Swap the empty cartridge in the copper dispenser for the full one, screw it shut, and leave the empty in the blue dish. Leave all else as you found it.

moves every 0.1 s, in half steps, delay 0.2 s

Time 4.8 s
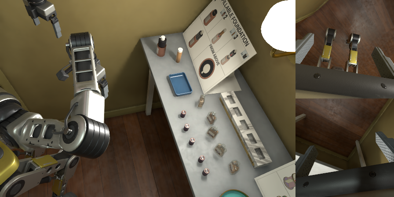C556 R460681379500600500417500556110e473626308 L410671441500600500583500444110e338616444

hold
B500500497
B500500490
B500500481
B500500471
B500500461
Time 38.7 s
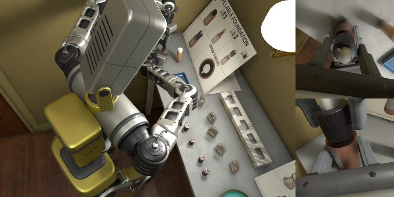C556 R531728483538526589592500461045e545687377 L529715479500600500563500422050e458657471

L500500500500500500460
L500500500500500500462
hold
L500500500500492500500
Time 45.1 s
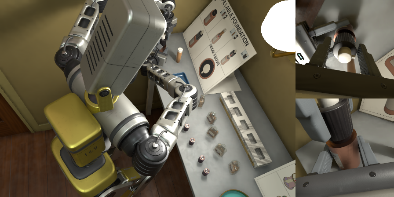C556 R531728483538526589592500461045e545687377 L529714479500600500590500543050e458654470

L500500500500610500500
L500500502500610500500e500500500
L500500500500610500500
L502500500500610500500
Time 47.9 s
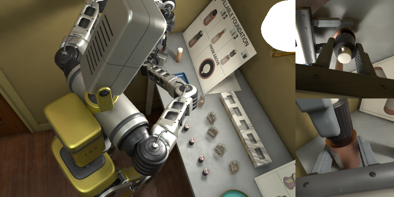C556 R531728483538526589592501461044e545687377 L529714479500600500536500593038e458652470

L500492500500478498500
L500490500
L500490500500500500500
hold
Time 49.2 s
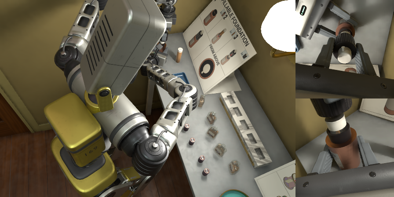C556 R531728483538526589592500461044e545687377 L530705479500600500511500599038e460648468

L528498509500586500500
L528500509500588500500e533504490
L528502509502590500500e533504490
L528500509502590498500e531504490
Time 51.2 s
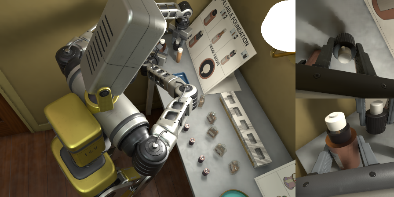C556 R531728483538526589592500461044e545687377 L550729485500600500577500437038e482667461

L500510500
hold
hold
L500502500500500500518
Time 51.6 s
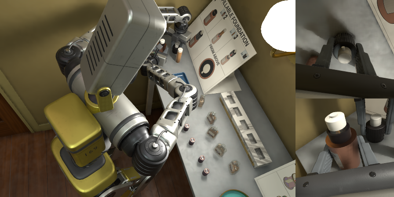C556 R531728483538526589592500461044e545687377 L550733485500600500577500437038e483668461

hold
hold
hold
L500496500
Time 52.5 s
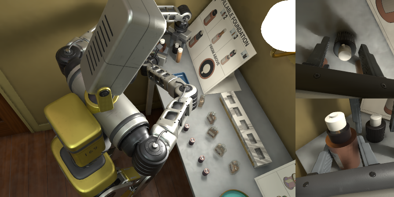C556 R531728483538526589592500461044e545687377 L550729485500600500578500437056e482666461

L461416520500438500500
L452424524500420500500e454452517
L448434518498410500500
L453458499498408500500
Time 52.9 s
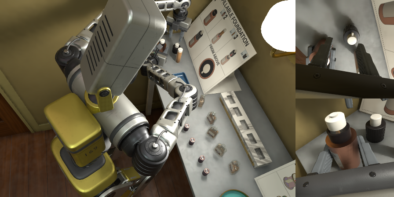C556 R531728483538526589592500461044e545687377 L544712488500600500594500467045e474656465

L459484477500408500500
L464504460500410502500
L467514455498416502500
L476514462498436500500
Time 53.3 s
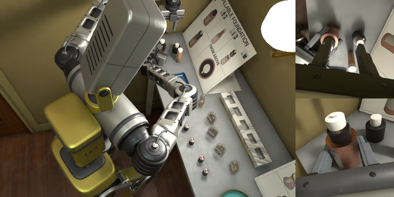C556 R531728483538526589592500461044e545687377 L534705486500600500594500533045e463652468

L485510474500458500500
L496504489500480500500
L500500498
L500500500
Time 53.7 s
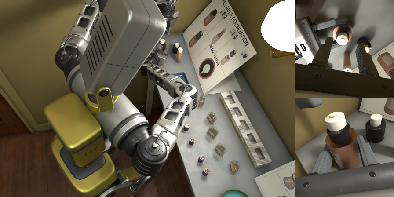C556 R531728483538526589592500461044e545687377 L529707479500600500573500568045e458651470

hold
hold
L500506500
L500514498
L500524498e500502500
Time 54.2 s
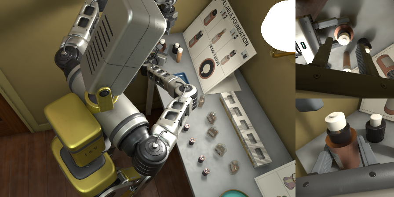C556 R531728483538526589592500461044e545687377 L529707479500600500572500569045e458652470

L500532498
L500530500
L500526500
L500516500
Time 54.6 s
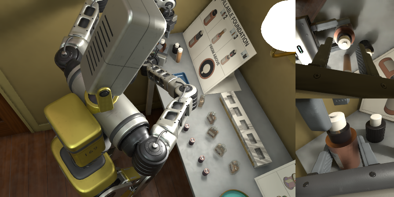C556 R531728483538526589592500461044e545687377 L529713479500600500572500569045e458653470

L500508500
hold
L500502500
L500500500500500500460
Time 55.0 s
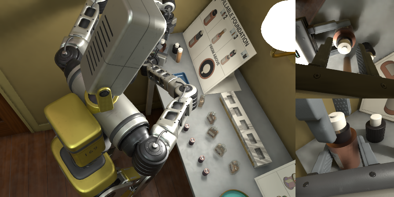C556 R531728483538526589592500461044e545687377 L529715479500600500573500569045e458654470

L500500500500500500460
L500500500500500500473
hold
hold
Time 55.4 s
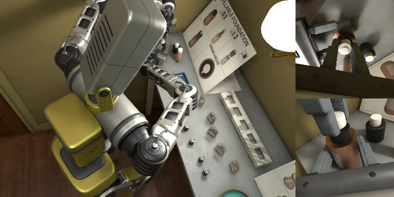C556 R531728483538526589592500461044e545687377 L529716479500600500572500569023e458654470

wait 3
L500486500
L500470500
L500444500
L500424500
L502410500500498500500
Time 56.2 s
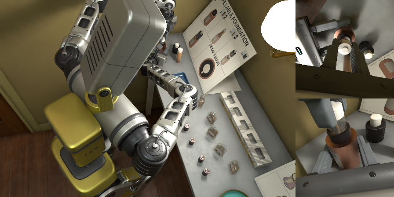C556 R531728483538526589592500461044e545687377 L529709479500600500572500569023e458652470

L505410495500496500500
L512426477500482500500
L520448455500466500500
L531474431500446500500e525472483
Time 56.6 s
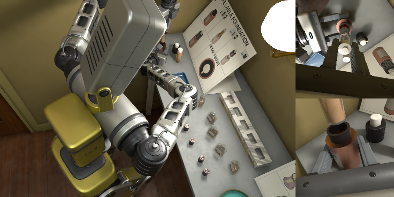C556 R531728483538526589592500461044e545687377 L531691477500600500568500573023e460645467

L540494411500430500500e533472479
L542506402500424500500e540476476
L542512402498422500500
L542522402498422500500
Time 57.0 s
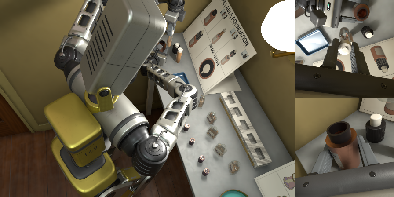C556 R531728483538526589592500461044e545687377 L538688460500600500528500596023e466639463

L543534404500424500500
L543544408500426500500
L543546414500430498500
L533550430500444498500
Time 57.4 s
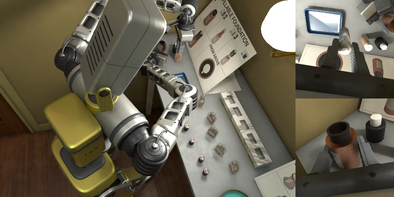C556 R531728483538526589592500461044e545687377 L547695439499600500473500596023e477637456

L521552451500462500500
L512544475498480500500
L505530493
L500514500500498498500
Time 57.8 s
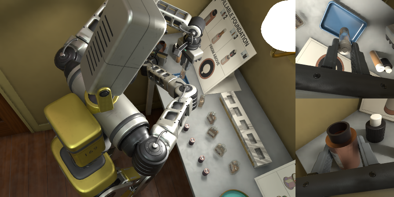C556 R531728483538526589592500461044e545687377 L552705428499600500445500584023e485640452

hold
hold
L500500502
L500502500
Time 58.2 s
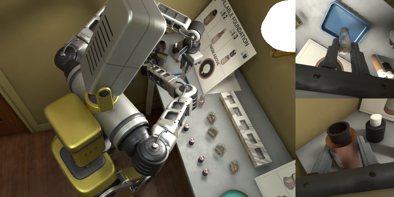C556 R531728483538526589592500461044e545687377 L552707428500600500444500583023e485641452

L498508500
L498516498
L496528501e504502499
L496536501e504508501
L498534500
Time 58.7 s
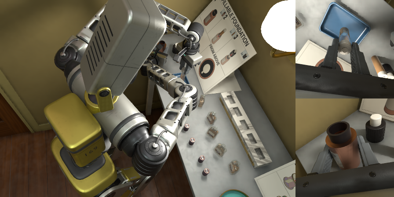C556 R531728483538526589592500461044e545687377 L551711428500600500444500583023e485641453

L498526500
L500516500
L500508500
hold
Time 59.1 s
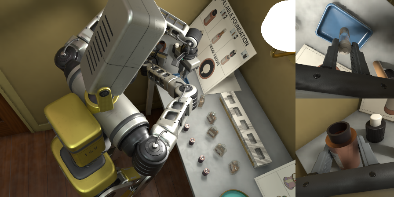C556 R531728483538526589592500461044e545687377 L551717428500600500445500583023e486644453

hold
L500502500500500502525
hold
L502502500500500500500
hold
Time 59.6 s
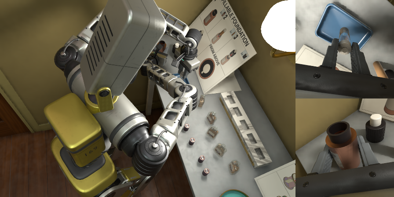C556 R531728483538526589592500461044e545687377 L551717428499600500444500583048e486644453

L500496500
L500488498
L502476502
L503464507500504500500
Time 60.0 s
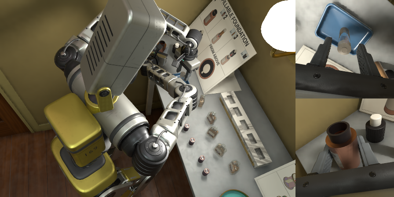C556 R531728483538526589592500461044e545687377 L551716428500600500444500583048e486643453

L501462524500510500500
L500472545500516500500
L500484565500524500500
L501494579500532500500
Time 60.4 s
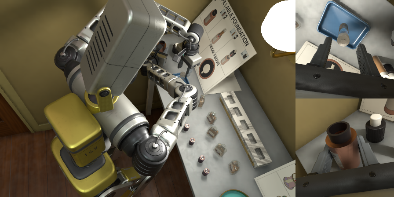C556 R531728483538526589592500461044e545687377 L552709431500600500449500586048e484642454

L499498588500534500500
L497502590500534500500
L499502588500534500500
L500502584502532500500
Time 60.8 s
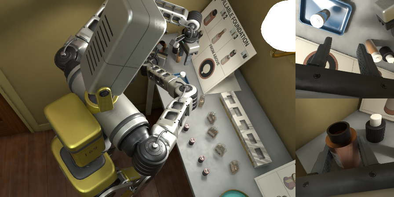C556 R531728483538526589592500461044e545687377 L552708448500600500469500595048e480646458

L501500567502528500500
L498500545500520500500
L501500524500510500500
L500500510
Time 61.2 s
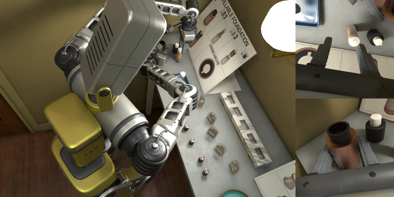C556 R531728483538526589592500461044e545687377 L552708464500600500491500600048e480649459

hold
hold
L500506502
L500514502
L498528500
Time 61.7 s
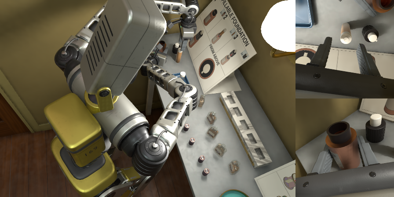C556 R531728483538526589592500461044e545687377 L552708466500600500493500600048e480650459

L496534501
L496532501
L498526502
L498518502502500500500
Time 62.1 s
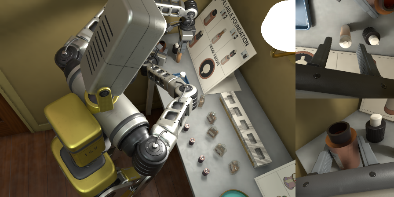C556 R531728483538526589592500461044e545687377 L551714467500600500493500600048e480652460

L498508502
L500502500
hold
L500500500500500500460
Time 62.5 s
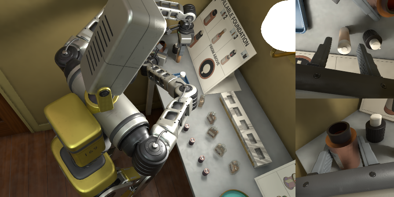C556 R531728483538526589592500461044e545687377 L551717467500600501493499600048e480653461

L500500500500500500460
L500500500500500500460
L500500500500500500477
hold
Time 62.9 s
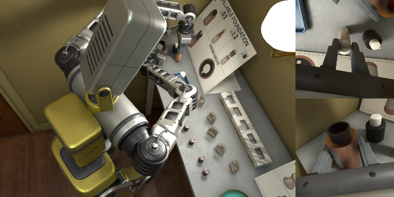C556 R531728483538526589592500461044e545687377 L551717467500600501493499600023e480653461

hold
L500490500
L500474500
L500450500
L502430500
L502416502500502500500e501460485
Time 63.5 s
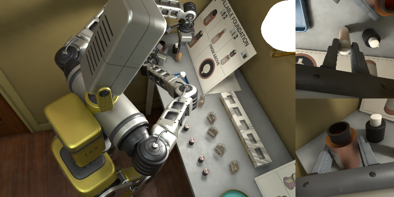C556 R531728483538526589592500461044e545687377 L551712467500600501493499600023e479651460

L498416502500506500500e501460485
L485432507500522500500e489468496
L470454514498542500500
L454474523498564500500
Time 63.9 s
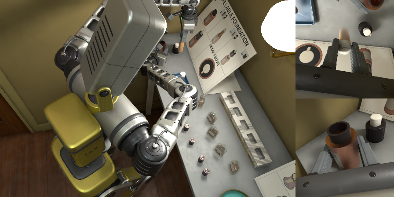C556 R531728483538526589592500461044e545687377 L550695468500600501501499600023e478643458

L444488529500580502500
L443494531500588502500
L443498531500588500500
L447504531500580500500
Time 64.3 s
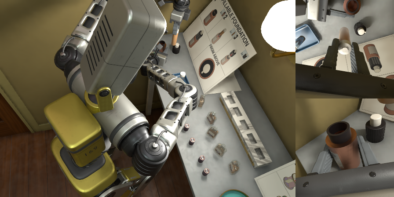C556 R531728483538526589592500461044e545687377 L539691474500600501553500585023e468643464

L454508527500568500500
L470514516500548502500
L483518507500526502500
L494514501
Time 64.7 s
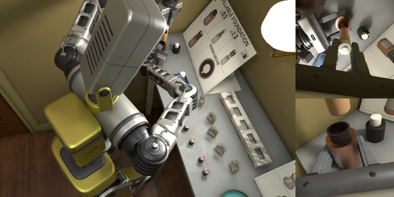C556 R531728483538526589592500461044e545687377 L530693479500600501587499549023e459645468

L498508500
L500504500500500500500
hold
hold
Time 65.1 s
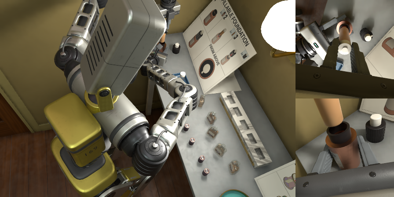C556 R531728483538526589592500461044e545687377 L529695479500600501589500546023e458646468

L500500500
hold
L502500500
L502502500
L502504500
L502506500
L502508500
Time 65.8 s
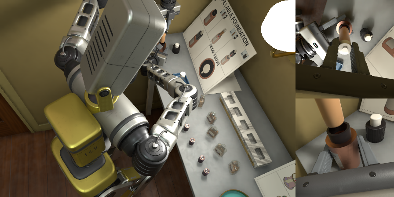C556 R531728483538526589592500461044e545687377 L529696479500600501589500546023e458647468

L500510500
L500510500
L500510502
L500508500
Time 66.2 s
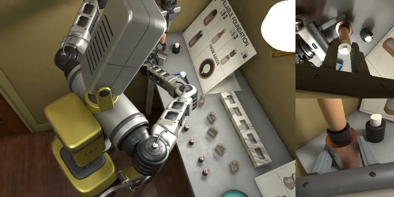C556 R531728483538526589592500461044e545687377 L530698479500600501589500546023e458648469

L500506500
hold
L500500500498500500500
hold
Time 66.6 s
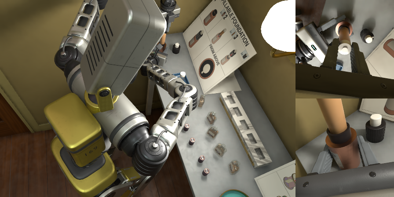C556 R531728483538526589592500461044e545687377 L530699479500600501589500546023e458648469

hold
L502504500
L502512500
L500524500e498502500
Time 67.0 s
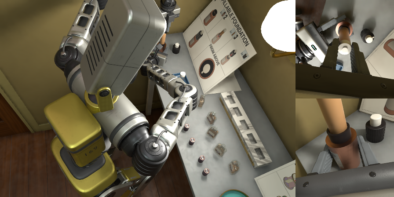C556 R531728483538526589592500461044e545687377 L530699479500600500589500546023e459648469

L500536500
L502540500
L502544500500500498500
L502542500
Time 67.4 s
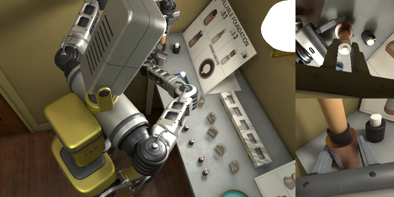C556 R531728483538526589592500461044e545687377 L530705479499600500589501546023e459650469

L500536500
L500526500
L500518500
L500510500
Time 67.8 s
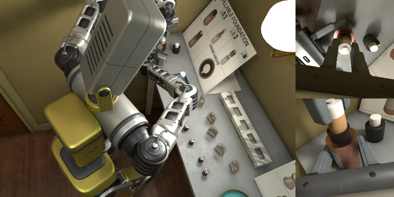C556 R531728483538526589592501461044e545687377 L530713479500600500589500546023e458654470

L500506500
hold
hold
hold
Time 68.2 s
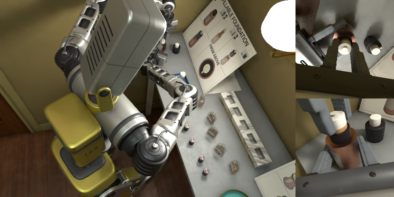C556 R531728483538526589592500461044e545687377 L530715479500600500589500546023e458654470

L500500500500500500519
hold
L500502500
hold
L500496500
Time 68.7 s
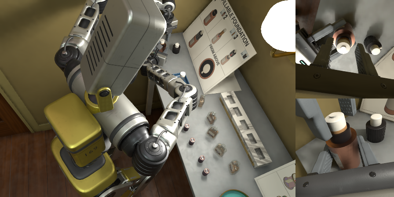C556 R531728483538526589592500461044e545687377 L530715479500600500589500546042e458654470

L500488500
L502476502500504500500
L507466503500510500500
L515464505500524500518
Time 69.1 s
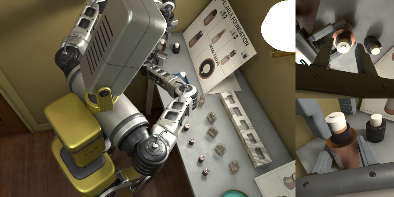C556 R531728483538526589592500461044e545687377 L530714479500600500589500545042e458653470

L526472507500546500500
L537486511500566500500
L543498514500578500500
L547502513502584500500
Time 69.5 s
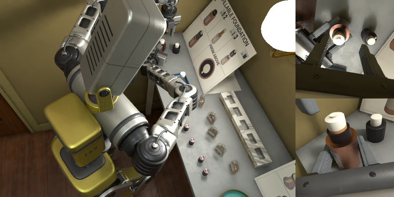C556 R531728483538526589592500461044e545687377 L534707481500600500598500522060e464652468

L550500515502586500500
L548502515500582500500
L541514512500572500500
L528528509502554500500
